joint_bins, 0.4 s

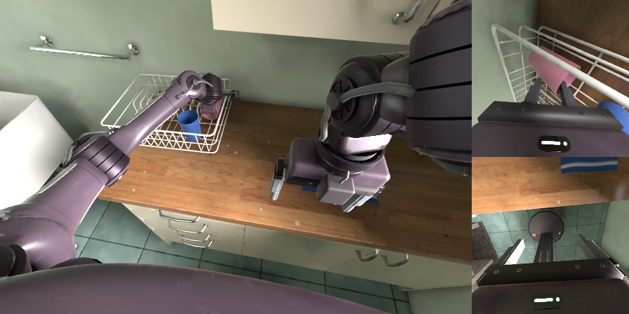R joints 161 29 -120 137 -48 47 -161, 296 -85 299, 0 0 -100, 0 -100 0, 110. L joints 56 24 -49 61 -38 -63 -7, 745 240 90, 59 30 -75, -77 -10 -63, 38. Torso joints 800. Camera 128 13 622, 58 10 -81, 18 -98 0

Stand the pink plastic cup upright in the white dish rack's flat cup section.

128 128 128 128 128 128 128 255 127 129 127 131 130 128 129 73 128
